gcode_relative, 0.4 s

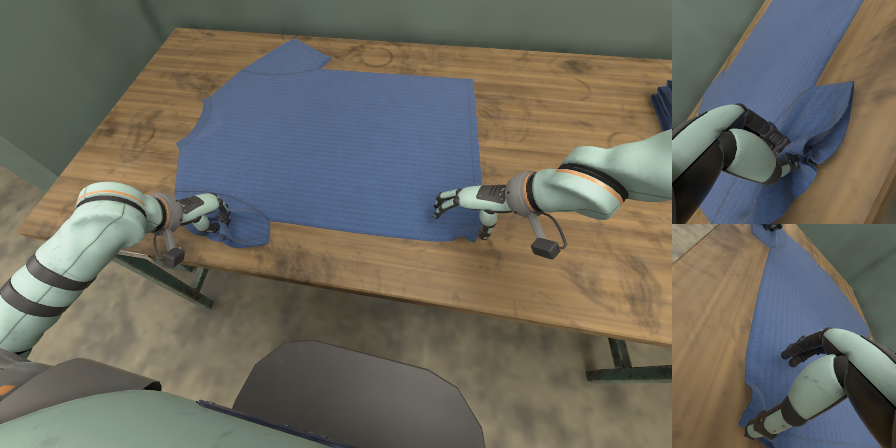R 446 -121 38, 0 0 -100, 35 94 0, 74, tips 13 -4 105, 18 82 105, 3 82 105. L 353 323 13, 0 0 -100, -95 30 0, 0, tips 12 -36 103, 17 -48 105, 3 -47 104. Base. Head 14 52. Camera 147 18 513, 46 15 -88, 24 -97 -4

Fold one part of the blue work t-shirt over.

T1 G91 G1 X8.4 Y6.4 Z-10.4 A0.0 B0.0 C0.0 S57.7
T1 M100 (thumb) 0.0 15.9 1.5
T1 M100 (index) -1.0 -10.5 1.6
T1 M100 (middle) -0.1 -6.3 0.0
